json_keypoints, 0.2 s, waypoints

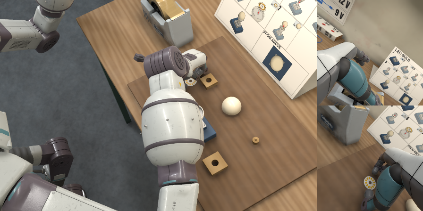R 686 -56 10, 0 0 -100, 88 47 0, 29, tips 24 24 133, 24 92 135, 9 54 93. L 680 257 223, 50 -77 -40, -81 -58 10, 119, tips 21 13 152, 30 -130 154, 6 -130 154. Camera 460 -693 957, 9 53 -84, 92 -37 -14
{"right": {"points": [685.9, -56.1, 130.1, 664.6, -67.6, 10.1, 707.5, -44.6, 10.2], "thumb": [24.0, 24.1, 133.1], "index": [24.4, 92.4, 135.1], "middle": [8.6, 53.9, 93.3]}, "left": {"points": [620.4, 349.3, 271.4, 624.2, 217.1, 229.9, 736.7, 297.5, 216.4], "thumb": [21.3, 13.5, 151.9], "index": [29.9, -129.6, 153.6], "middle": [5.8, -130.1, 154.5]}}

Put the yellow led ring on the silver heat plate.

{"right": {"points": [685.6, -55.9, 130.1, 664.8, -67.2, 10.0, 706.9, -44.6, 10.1], "thumb": [23.9, 25.5, 133.2], "index": [24.4, 90.4, 135.2], "middle": [8.6, 53.9, 93.4]}, "left": {"points": [620.4, 349.3, 271.2, 624.2, 217.0, 229.8, 736.7, 297.5, 216.3]}}
